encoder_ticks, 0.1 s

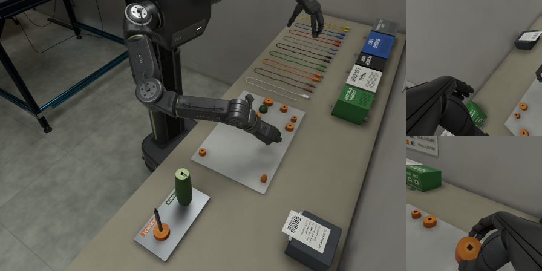R joints 60 32 -59 71 78 -52 17, 648 -108 76, -14 44 -89, 95 30 0, 38, tips 13 13 105, 20 63 105, 5 63 105, -8 34 49, -18 34 44. L joints 134 31 -112 93 95 -71 60, 566 109 371, 0 0 -100, -100 0 0, 81, tips 13 10 103, 18 -89 104, 3 -90 105, -11 -90 102, -24 -88 86. Torso joints 732. Base. Camera 951 -752 828, -47 47 -75, 71 70 0
2735,2413,1381,2851,2940,1459,2245,38,13,13,105,20,63,105,5,63,105,-8,34,49,-18,34,44,3568,2401,771,3105,3128,1240,2730,81,13,10,103,18,-89,104,3,-90,105,-11,-90,102,-24,-88,86,732,0,0,2048

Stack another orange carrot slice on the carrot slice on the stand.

2761,2508,1390,2945,2912,1432,2372,23,14,26,103,20,55,104,5,56,103,-8,34,48,-18,34,44,3568,2400,771,3105,3127,1240,2731,81,13,10,103,18,-89,104,3,-90,105,-11,-90,102,-24,-88,86,732,0,0,2048
